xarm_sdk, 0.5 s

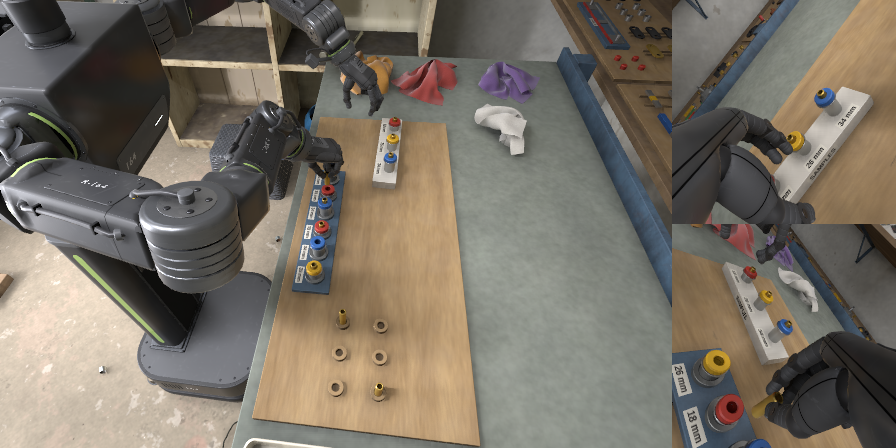R 452 66 976, 8 5 -100, 82 56 9, 2, tips 13 31 104, 21 48 106, 5 44 105, -8 35 47, -18 35 43. L 505 280 994, 0 0 -100, -95 30 0, 46, tips 12 -10 104, 20 -69 105, 5 -69 105, -8 -34 55, -18 -33 50. Base. Camera 554 -509 1539, -9 61 -79, 99 12 -2
right.set_servo_cartesian([451.6, 65.6, 976.3, 174.6, 0.2, 124.4])
right.set_gripper_position(24)
right.move_thumb(13.1, 31.2, 103.6)
right.move_index(20.9, 47.9, 105.7)
right.move_middle(5.0, 44.4, 104.5)
right.move_ring(-8.3, 34.6, 47.4)
right.move_little(-18.3, 34.5, 43.2)
left.set_servo_cartesian([504.6, 280.5, 994.4, -179.8, -0.1, -107.4])
left.set_gripper_position(488)
left.move_thumb(12.4, -10.0, 104.4)
left.move_index(20.1, -69.1, 105.5)
left.move_middle(5.3, -68.6, 105.2)
left.move_ring(-8.3, -33.9, 55.4)
left.move_little(-18.3, -33.3, 49.7)
base.move(0.0, 0.0, 0.0)

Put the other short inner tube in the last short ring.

right.set_servo_cartesian([447.3, 83.7, 950.3, 174.2, 0.1, 124.1])
right.set_gripper_position(0)
right.move_thumb(13.9, 42.5, 99.7)
right.move_index(18.2, 38.5, 102.1)
right.move_middle(5.0, 40.4, 103.5)
right.move_ring(-8.3, 35.2, 47.2)
right.move_little(-18.0, 34.6, 43.2)
left.set_servo_cartesian([504.2, 279.2, 994.2, -179.9, 0.0, -107.3])
left.set_gripper_position(487)
left.move_thumb(12.5, -10.1, 104.4)
left.move_index(20.1, -69.5, 105.2)
left.move_middle(5.2, -68.6, 105.2)
left.move_ring(-8.4, -33.7, 55.0)
left.move_little(-17.8, -33.3, 49.5)
base.move(0.1, 0.1, 0.0)
